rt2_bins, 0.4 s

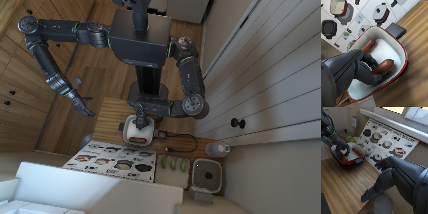R 382 -228 195, -17 38 -91, 91 41 0, 81, tips 13 -10 103, 18 89 104, 3 89 105, -10 90 102, -24 88 86. L 406 35 70, -17 2 -98, -98 -2 17, 20, tips 12 -23 104, 20 -56 105, 5 -56 105, -9 -36 47, -19 -35 42. Base. Camera 581 132 1007, -30 1 -95, -15 99 6

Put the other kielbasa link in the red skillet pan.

0 128 128 128 128 128 128 0 128 128 128 128 128 128 128 128 128 128 128 128 128 128 128 131 129 134 128 128 128 194 126 142 132 129 121 130 128 122 131 128 128 128 128 128 128 128 128 128
